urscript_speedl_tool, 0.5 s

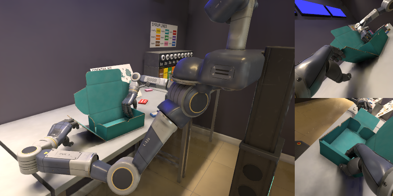R -68 451 1031, 20 97 -13, -57 1 -82, 3, tips 16 37 124, 20 56 126, 3 53 124, -13 51 121, -27 51 108. L -305 418 717, 8 63 78, -10 78 -62, 55, tips 15 -12 124, 21 -82 126, 3 -82 125, -12 -82 122, -27 -84 109. Base. Camera 1368, 1 31 95, 100 -4 0

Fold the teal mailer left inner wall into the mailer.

speedl(in_tool([0.000, 0.000, 0.000, 0.00, 0.00, 0.00]), a=5) # right
rq_move(254) # right
set_thumb([0.000, 0.000, 0.000]) # right
set_index([0.000, 0.000, 0.000]) # right
set_middle([0.000, 0.000, 0.000]) # right
set_ring([0.000, 0.000, 0.000]) # right
set_little([0.000, 0.000, 0.000]) # right
speedl(in_tool([-0.051, -0.021, 0.033, 0.00, 0.01, 0.01]), a=5) # left
rq_move(108) # left
set_thumb([0.000, 0.000, 0.000]) # left
set_index([0.000, 0.000, 0.000]) # left
set_middle([0.000, 0.000, 0.000]) # left
set_ring([0.000, 0.000, 0.000]) # left
set_little([0.000, 0.000, 0.000]) # left
set_base([0.000, 0.000, 0.000])
